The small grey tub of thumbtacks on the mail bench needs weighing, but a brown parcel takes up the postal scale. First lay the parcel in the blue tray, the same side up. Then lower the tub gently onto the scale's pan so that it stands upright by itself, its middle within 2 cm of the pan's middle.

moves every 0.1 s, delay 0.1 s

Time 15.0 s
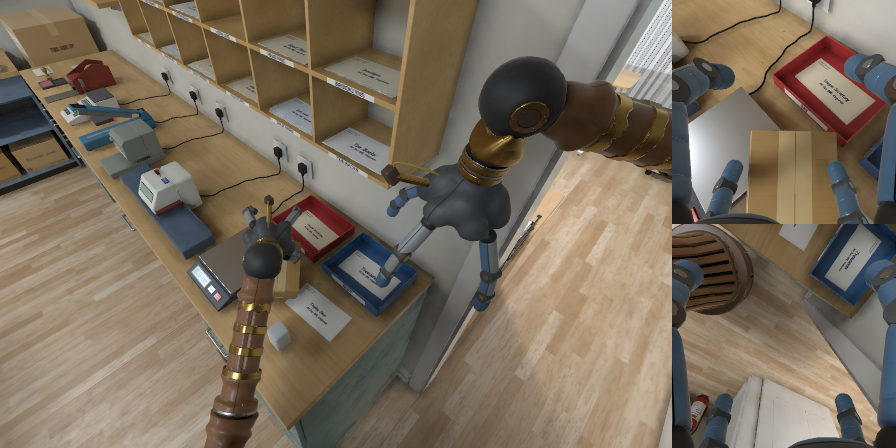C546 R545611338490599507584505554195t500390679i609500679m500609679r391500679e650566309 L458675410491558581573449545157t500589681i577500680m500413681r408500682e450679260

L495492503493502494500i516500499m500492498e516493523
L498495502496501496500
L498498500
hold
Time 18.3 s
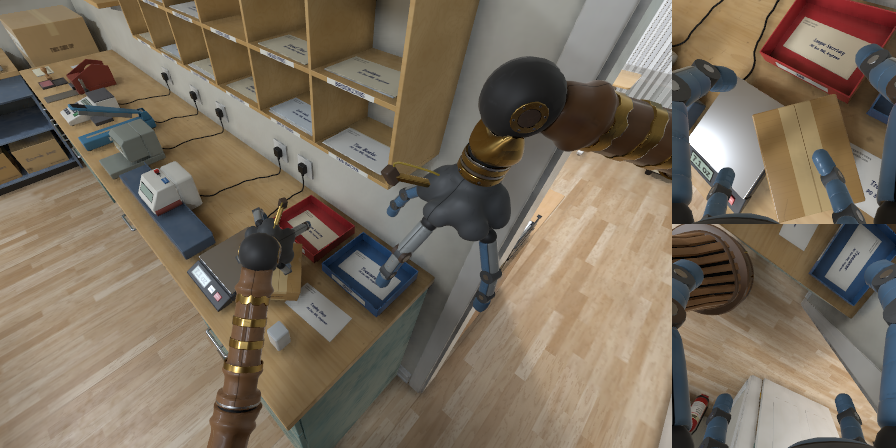C546 R545611338490599507584505554195t500390679i609500679m500609679r391500679e650566309 L460678401492569572591476534186t500601680i574500679m500395679r438500681e452679261

L505509482496510515500r506500499
L505509483496510514500t500500501m500499500r506500499
L505508484496509513500t500501500m500499500r506500499
L504507485496508512500t500502500m500499500r506500499
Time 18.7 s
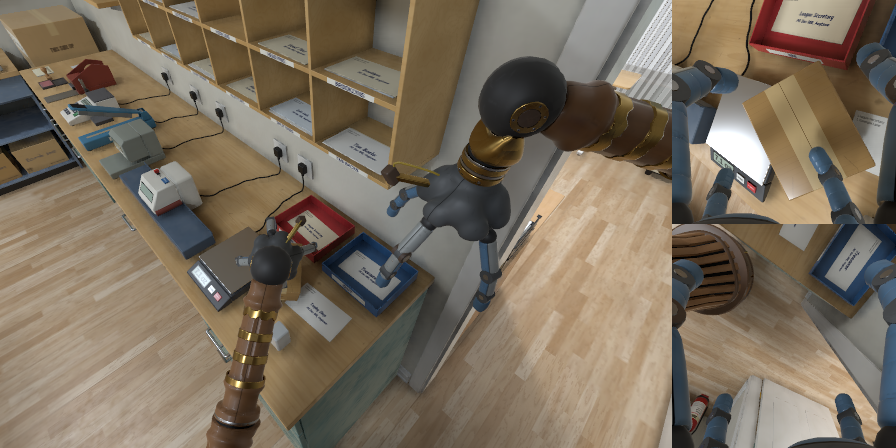C546 R545612338490599507584505554195t500390679i609500679m500609679r391500679e650566309 L463682394487571569598499520189t500602680i572500679m500394679r444500680e449680256

L504507486496508511500t500503499m500499500r506500499
L503506488496507510500r506500499
L503504490497506508500t500502500r506500499
L502503492498504506500r506500498
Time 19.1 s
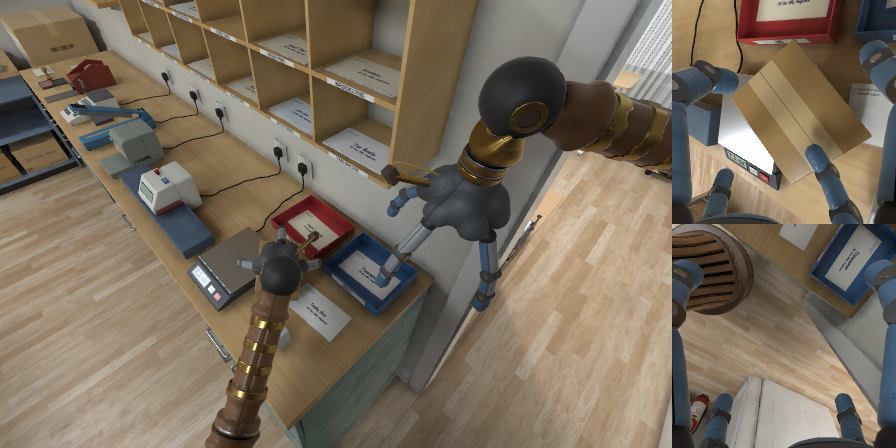C546 R545612338490599507584505554195t500390679i609500679m500609679r391500679e650566309 L465685389483572567598516508193t500605680i572500679m500393679r451500679e447680253

L501502495498502503500t500501500r506500498
Lt500503499r506500498
Lr506500498
Lr505500498
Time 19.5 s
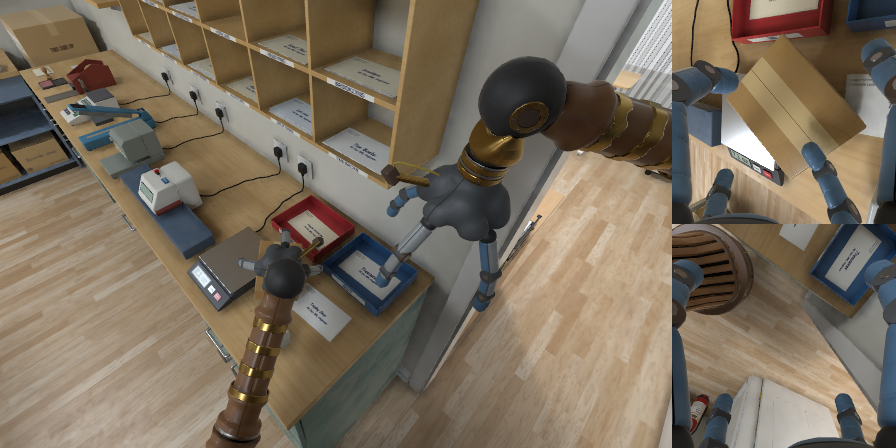C546 R545612338490599507584505554195t500390679i609500679m500609679r391500679e650566309 L466686387482573566598521504195t500607679i572500679m500393679r458500677e447680252

Lt500502500r505500498
Lr505500498
Lt500502500r505500498
Lt500503499r505500498
L499499499t500504499r505500498
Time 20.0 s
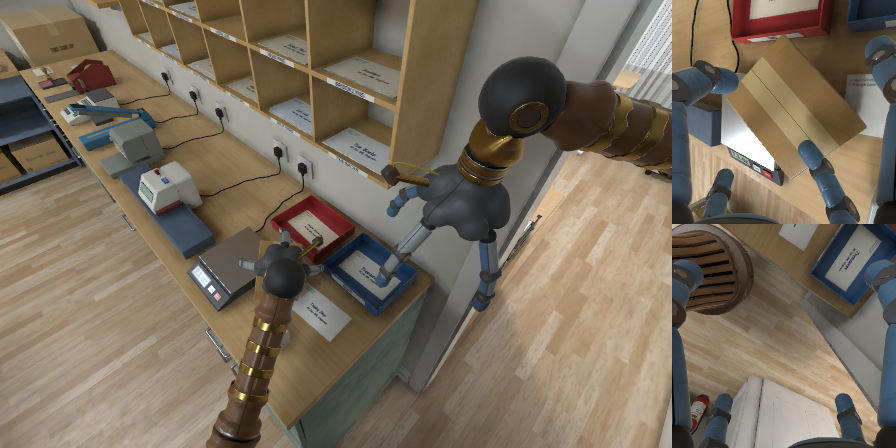C546 R545612338490599507584505554195t500390679i609500679m500609679r391500679e650566309 L465686387482573566598521504195t500610679i572500679m500393679r465500675e447680252

Lt500504499r505500498
Lt500503499r505500498
Lr505500497
Lt500499500r511500494
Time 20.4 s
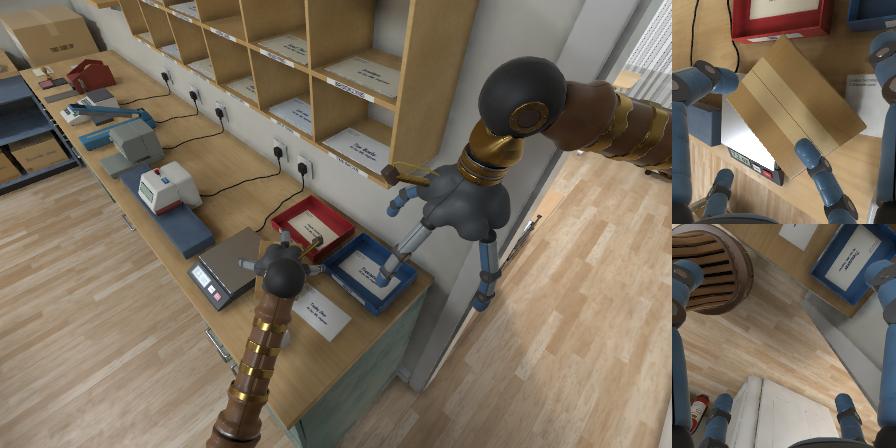C546 R545612338490599507584505554195t500390679i609500679m500609679r391500679e650566309 L465686387482573566598520504195t500615678i572500679m500393679r470500672e447680252

Lr511500494
Lr511500493
Lr510500493
Lr510500493
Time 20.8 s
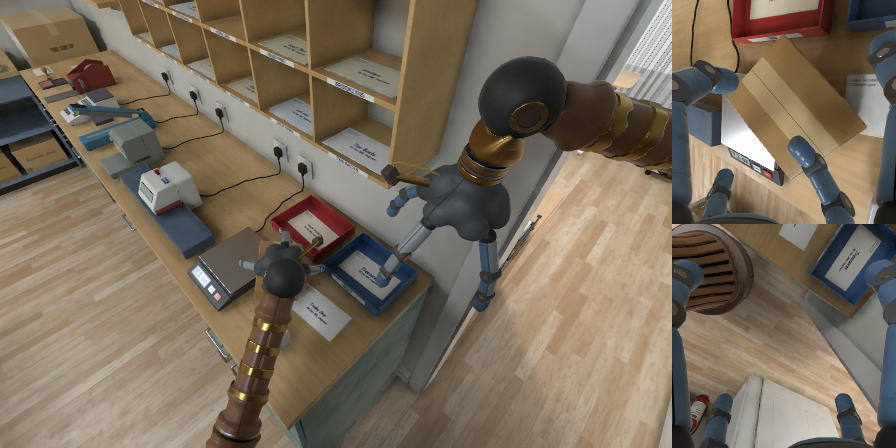C546 R545612338490599507584505554195t500390679i609500679m500609679r391500679e650566309 L465686387482573566598520504195t500614678i572500679m500393679r481500666e447680252

Lr510500493
Lr509500492
Lr506500500
Lr509500492
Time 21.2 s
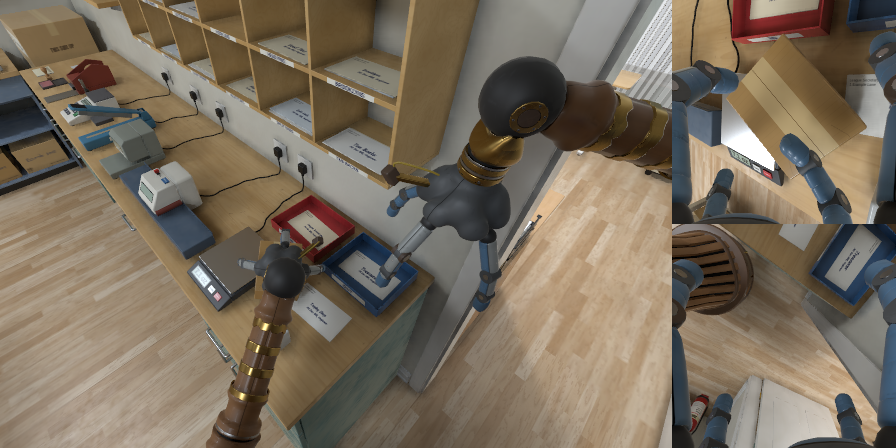C546 R545612338490599507584505554195t500390679i609500679m500609679r391500679e650566309 L465686387482573566598520504195t500614678i572500679m500393679r493500657e447680252

Lr508500491
Lr509500491
Lr508500491
Lr507500491
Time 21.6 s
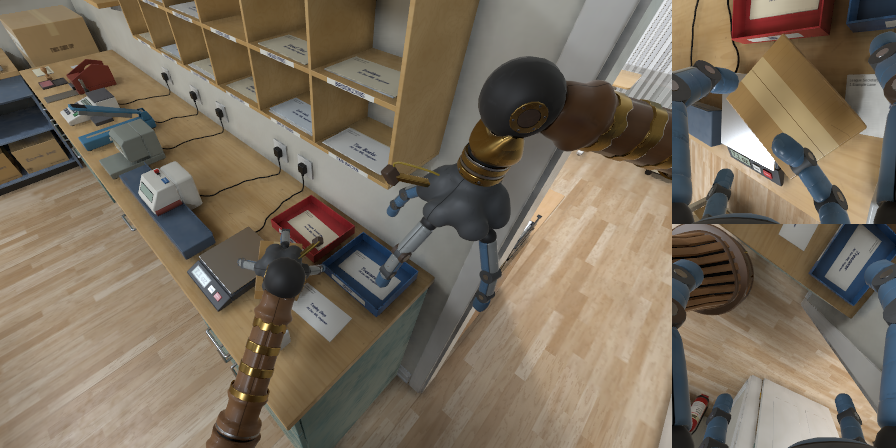C546 R545612338490599507584505554195t500390679i609500679m500609679r391500679e650566309 L465686387482573566598520504195t500614678i572500679m500393679r502500649e447680252

Lr507500491
Lr507500490
Lr506500490
Lr506500490
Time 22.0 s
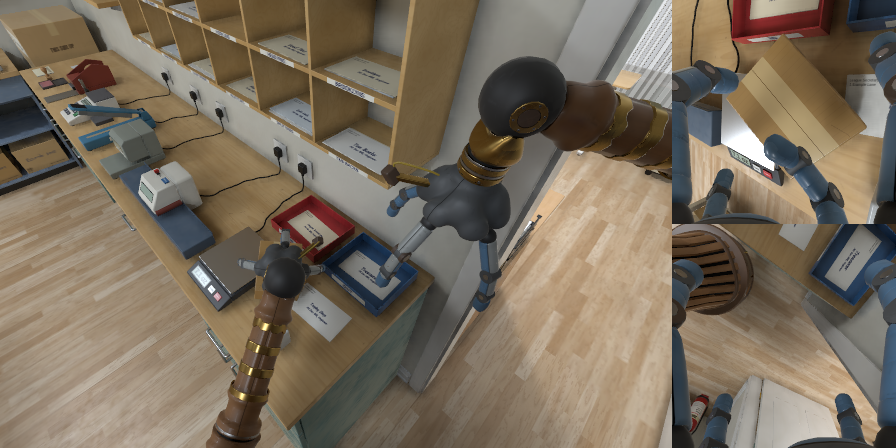C546 R545612338490599507584505554195t500390679i609500679m500609679r391500679e650566309 L465686387482573566598520504195t500614678i572500679m500393679r511500639e447680252

Lr505500490
Lr505500491
Lr505500491
L498504501501500500500r505500493
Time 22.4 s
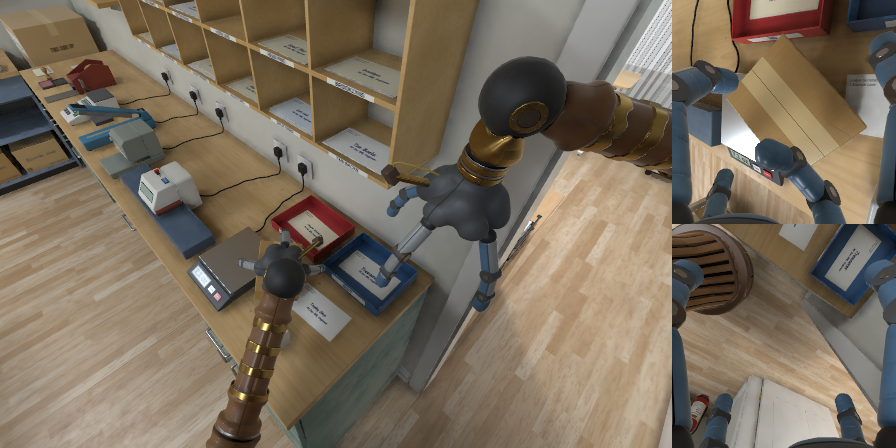C546 R545612338490599507584505554195t500390679i609500679m500609679r391500679e650566309 L465686387482573566598520504195t500614678i572500679m500393679r517500627e447680252

L495512506r504500493
L492518510502499501500r504500493
L492521511r504500493
L493520509
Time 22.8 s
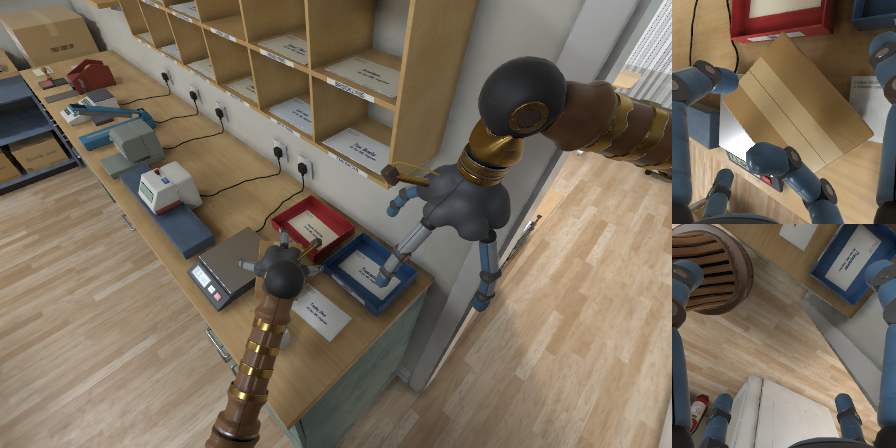C546 R545611338490599507584505554195t500390679i609500679m500609679r391500679e650566309 L464691390481572567598521505195t500614678i572500679m500393679r522500619e446681252

L494516507r502500497
L495513505501500500500
L496511504r501500499
L497507502
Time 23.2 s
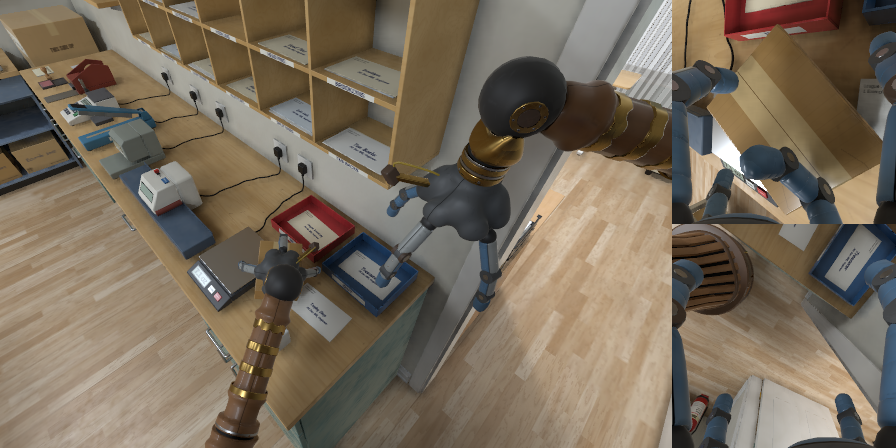C546 R545612338490599507584505554195t500390679i609500679m500609679r391500679e650566309 L462699394480571567597522506195t500614678i572500679m500393679r525500614e446681252

hold
L499500499
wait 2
Lt500492502m500509502
Lt500480506m500514504
